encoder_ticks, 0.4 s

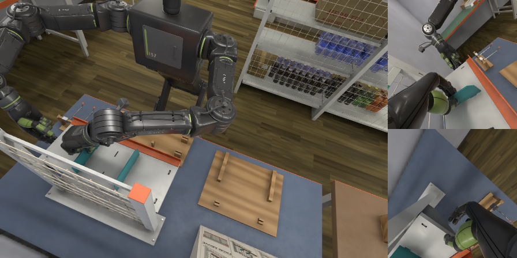R joints 95 52 -99 78 121 -71 109, 547 -208 990, 1 92 -39, 4 -39 -92, 30, tips 15 24 124, 23 69 126, 6 69 126, -10 40 66, -22 40 59. L joints 89 18 -78 73 103 -62 -36, 553 -45 1037, 12 -7 -99, -8 99 -8, 0, tips 15 -40 124, 24 -52 125, 6 -54 125, -10 -43 56, -22 -41 51. Torso joints 414. Base. Camera 734 313 1632, -55 -11 -83, -36 93 11
3125,2637,920,2938,3430,1238,3288,30,15,24,124,23,69,126,6,69,126,-10,40,66,-22,40,59,3063,2251,1157,2875,3220,1341,1642,0,15,-40,124,24,-52,125,6,-54,125,-10,-43,56,-22,-41,51,414,0,0,2048

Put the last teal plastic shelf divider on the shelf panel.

3125,2636,920,2937,3430,1238,3287,30,15,24,124,23,69,126,6,70,126,-10,40,66,-21,39,59,3057,2247,1157,2867,3218,1344,1635,0,17,-58,117,21,-43,122,5,-46,120,-10,-43,56,-21,-41,52,414,0,0,2048
